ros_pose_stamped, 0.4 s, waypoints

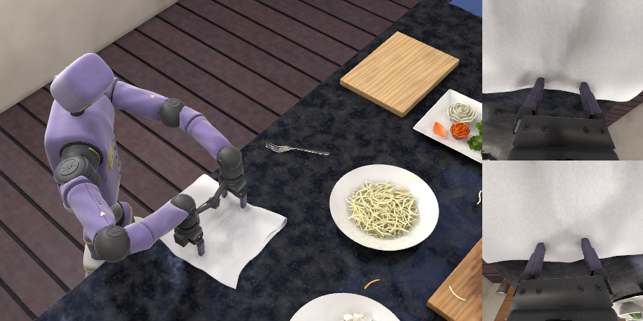R 300 -225 14, -1 0 -100, 79 -61 0, 58. L 419 -73 14, -1 0 -100, -79 61 1, 57. Camera 503 -1168 1440, -3 66 -75, 100 -3 -6
right_pose: {position: {x: 0.3000, y: -0.2252, z: 0.0140}, orientation: {x: -0.897, y: -0.442, z: 0.003, w: 0.001}}
right_gripper: {position: 0.0580}
left_pose: {position: {x: 0.4190, y: -0.0726, z: 0.0138}, orientation: {x: 0.440, y: -0.898, z: -0.003, w: 0.003}}
left_gripper: {position: 0.0570}

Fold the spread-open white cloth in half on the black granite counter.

right_pose: {position: {x: 0.3023, y: -0.2223, z: 0.0131}, orientation: {x: -0.897, y: -0.442, z: 0.003, w: 0.001}}
right_gripper: {position: 0.0584}
left_pose: {position: {x: 0.4218, y: -0.0687, z: 0.0128}, orientation: {x: 0.440, y: -0.898, z: -0.003, w: 0.003}}
left_gripper: {position: 0.0578}
